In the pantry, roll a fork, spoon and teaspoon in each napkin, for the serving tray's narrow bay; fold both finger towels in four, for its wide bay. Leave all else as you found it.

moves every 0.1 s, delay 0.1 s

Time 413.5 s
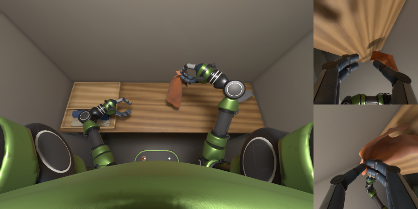C566 R534636353438562548542578454000t500492645i512508646m488509646e555654244 L457695332582554520519442579032t500525645i512476647m488476647e453653237 E500566

hold
hold
hold
hold
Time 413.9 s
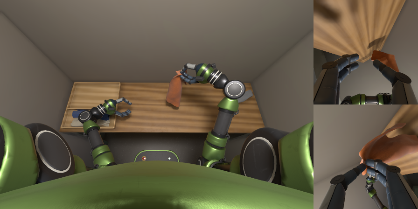C566 R534636353438562548542578454000t500492645i512508646m488509646e555654244 L457695332582554520519442579032t500525645i512476647m488476647e453653237 E500566

hold
hold
hold
hold
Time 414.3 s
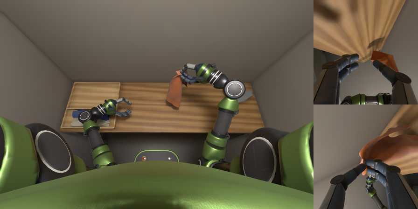C566 R534636353438562548542578454000t500492645i512508646m488509646e555654244 L457695332582554520519442579032t500525645i512476647m488476647e453653237 E500566

hold
hold
hold
hold
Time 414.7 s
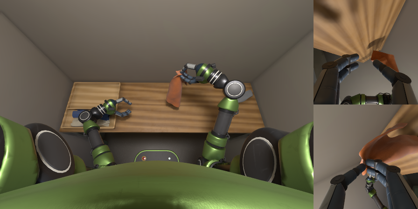C566 R534636353438562548542578454000t500492645i512508646m488509646e555654244 L457695332582554520519442579032t500525645i512476647m488476647e453653237 E500566

hold
hold
hold
hold
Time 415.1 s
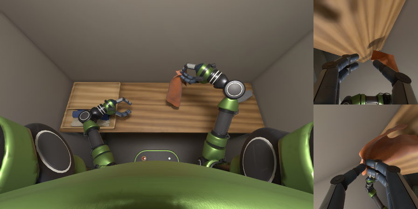C566 R534636353438562548542578454000t500492645i512508646m488509646e555654244 L457695332582554520519442579032t500525645i512476647m488476647e453653237 E500566

hold
hold
hold
hold
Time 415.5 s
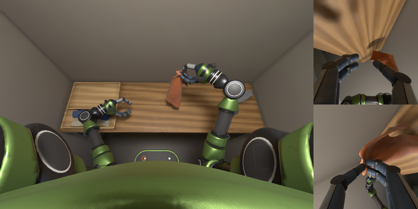C566 R534636353438562548542578454000t500492645i512508646m488509646e555654244 L457695332582554520519442579032t500525645i512476647m488476647e453653237 E500566

hold
hold
hold
hold
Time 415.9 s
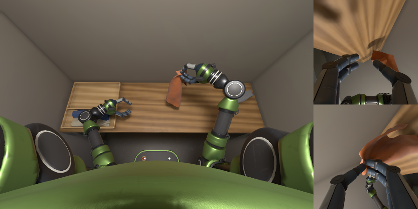C566 R534636353438562548542578454000t500492645i512508646m488509646e555654244 L457695332582554520519442579032t500525645i512476647m488476647e453653237 E500566

hold
hold
hold
hold
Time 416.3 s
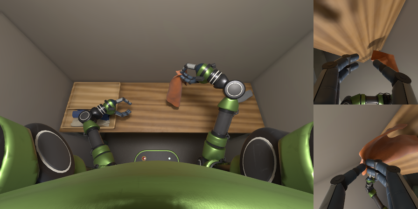C566 R534636353438562548542578454000t500492645i512508646m488509646e555654244 L457695332582554520519442579032t500525645i512476647m488476647e453653237 E500566

hold
hold
hold
hold
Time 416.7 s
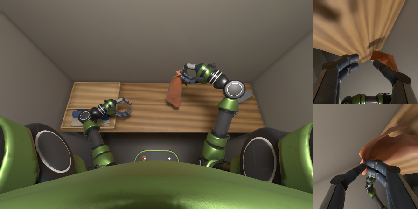C566 R534636353438562548542578454000t500492645i512508646m488509646e555654244 L457695332582554520519442579032t500525645i512476647m488476647e453653237 E500566

hold
hold
hold
hold
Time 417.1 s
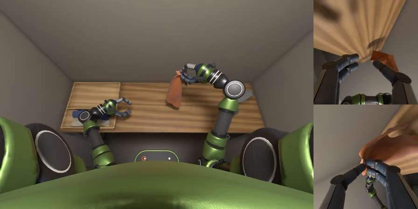C566 R534636353438562548542578454000t500492645i512508646m488509646e555654244 L457695332582554520519442579032t500525645i512476647m488476647e453653237 E500566

hold
hold
hold
hold
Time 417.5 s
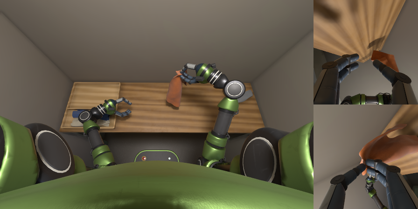C566 R534636353438562548542578454000t500492645i512508646m488509646e555654244 L457695332582554520519442579032t500525645i512476647m488476647e453653237 E500566

hold
hold
hold
hold
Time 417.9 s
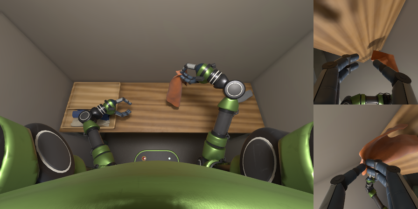C566 R534636353438562548542578454000t500492645i512508646m488509646e555654244 L457695332582554520519442579032t500525645i512476647m488476647e453653237 E500566

hold
hold
hold
hold
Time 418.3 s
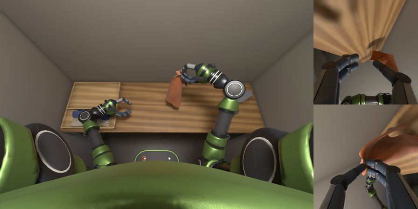C566 R534636353438562548542578454000t500492645i512508646m488509646e555654244 L457695332582554520519442579032t500525645i512476647m488476647e453653237 E500566

hold
R500500498500498500500 L503499501499502500500t500508500i500492500m500492500
R499500498500495500500 L506498502497503499500t500509500i500491500m500491500
R498500496500492500500 L510497504495506499500
